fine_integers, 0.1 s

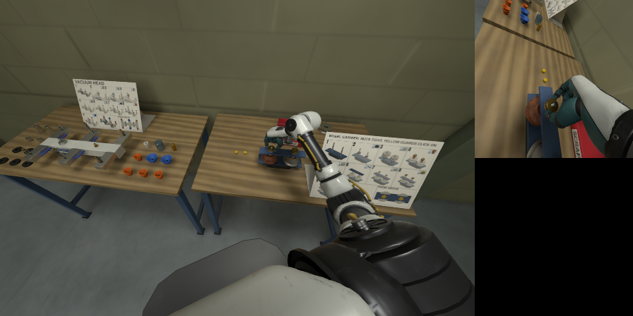R 498 -385 125, 1 1 -100, 86 50 1, 14, tips 16 27 124, 15 67 125, 7 45 63, -10 43 56, -22 42 51. Base. Head -22 50. Camera 63 -34 692, 60 -24 -77, -37 -93 0
49822,-38547,12518,15649,27234,193,1381,1564,2697,12396,1470,6698,12527,687,4457,6299,-1022,4263,5613,-2190,4181,5052,0,0,0,-3841,8719

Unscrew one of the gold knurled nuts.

49873,-38632,12535,11765,29148,190,0,1545,4066,12010,1702,5417,12142,684,4460,6291,-1058,4209,5599,-2150,4183,5039,2,0,2,-3839,8719
